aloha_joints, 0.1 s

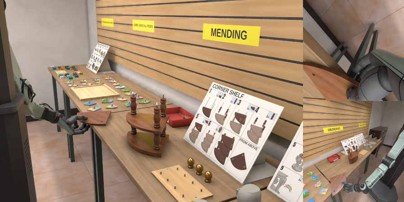R joints 4 29 36 -68 -46 -85, 714 -250 3, 54 -84 8, 5 -6 -100, 17, tips 19 42 148, 30 88 150, 7 68 149, -13 49 78. Torso joints 668. Base. Camera -854 -305 576, 94 -19 -29, -20 -98 0
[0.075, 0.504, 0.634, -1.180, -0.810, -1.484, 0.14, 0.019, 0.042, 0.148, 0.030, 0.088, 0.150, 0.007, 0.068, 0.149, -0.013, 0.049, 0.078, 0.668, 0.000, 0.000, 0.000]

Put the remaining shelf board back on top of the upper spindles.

[0.074, 0.502, 0.639, -1.179, -0.812, -1.486, 0.00, 0.027, 0.088, 0.122, 0.028, 0.061, 0.142, 0.006, 0.043, 0.135, -0.013, 0.049, 0.075, 0.668, 0.000, 0.000, 0.000]
